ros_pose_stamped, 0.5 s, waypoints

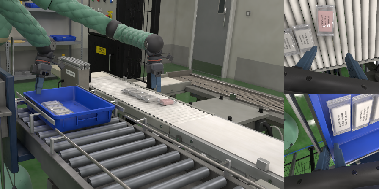R 547 141 74, 23 -29 -93, 97 0 24, 12. L 772 629 93, 8 8 -99, 92 -39 4, 69. Camera 1888 -350 481, -75 60 -28, 61 79 6
right_pose: {position: {x: 0.5473, y: 0.1406, z: 0.0744}, orientation: {x: 0.708, y: 0.681, z: -0.018, w: 0.186}}
right_gripper: {position: 0.0120}
left_pose: {position: {x: 0.7718, y: 0.6287, z: 0.0928}, orientation: {x: -0.832, y: -0.551, z: -0.058, w: 0.011}}
left_gripper: {position: 0.0690}

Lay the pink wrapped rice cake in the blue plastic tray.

right_pose: {position: {x: 0.5474, y: 0.1391, z: 0.0731}, orientation: {x: 0.709, y: 0.680, z: -0.017, w: 0.188}}
right_gripper: {position: 0.0000}
left_pose: {position: {x: 0.7696, y: 0.6930, z: 0.0681}, orientation: {x: -0.771, y: -0.636, z: -0.026, w: 0.015}}
